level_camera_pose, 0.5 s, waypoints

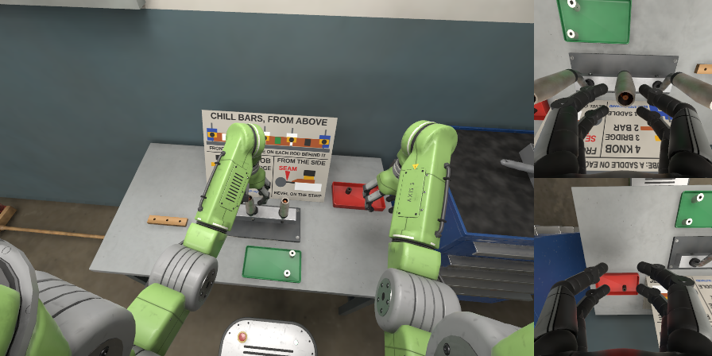R 324 615 342, 0 100 0, -100 0 8, 40, tips 18 -28 147, 18 28 147, -18 28 146, -18 -28 146. L -51 668 396, 0 100 0, -100 0 9, 43, tips 19 29 147, 18 -29 147, -18 -29 147, -18 29 147. Base. Head 5 55. Camera 1639, 0 82 57, 100 0 0
R581654335500600500400500508040t500500500i500500500m500500500r500500500 L487667349500600500400500509043t500500500i500500500m500500500r500500500 B500500500 E500500

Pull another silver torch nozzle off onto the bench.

L487668349500600500400500509042t500499500i500501500m500501500r500499500
